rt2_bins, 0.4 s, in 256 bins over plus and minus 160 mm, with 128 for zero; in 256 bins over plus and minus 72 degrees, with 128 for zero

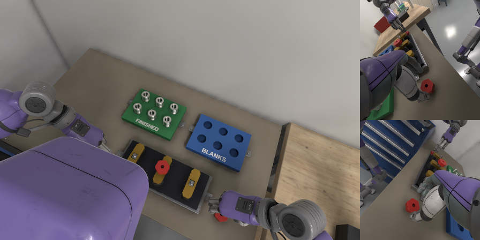R 389 -214 63, 0 0 -100, 0 100 0, 54, tips 15 12 124, 23 81 126, 7 81 125, -10 41 66. L 386 217 63, 0 0 -100, 0 100 0, 54, tips 15 -12 125, 23 -81 126, 7 -81 125, -10 -40 66. Camera 262 -84 709, 46 15 -87, 42 -91 7

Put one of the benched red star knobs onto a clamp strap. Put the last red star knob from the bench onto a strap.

0 129 128 109 128 128 130 112 128 128 128 128 128 128 128 128 128 128 128 128 128 129 110 128 128 126 113 128 128 128 128 128 128 128 128 128 128 128 128
